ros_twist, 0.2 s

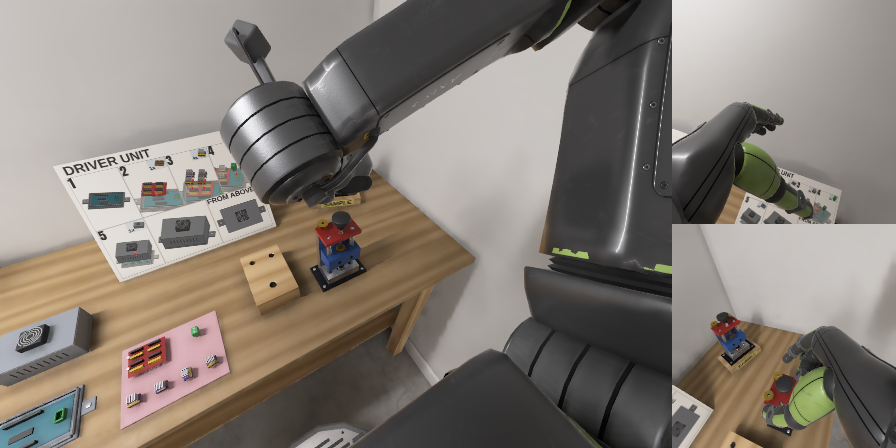R 402 -178 353, 64 5 -76, 8 -100 0, 39, tips 15 10 124, 15 84 126, 6 44 74, -10 41 66, -22 39 60. L 398 194 608, 65 -64 -41, -76 -54 -37, 96, tips 15 12 123, 21 -106 124, 4 -106 125, -13 -107 122, -28 -104 102. Base. Head -29 45. Camera 94 -38 583, 62 -34 -71, -48 -88 0

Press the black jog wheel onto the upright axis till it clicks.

finished: true
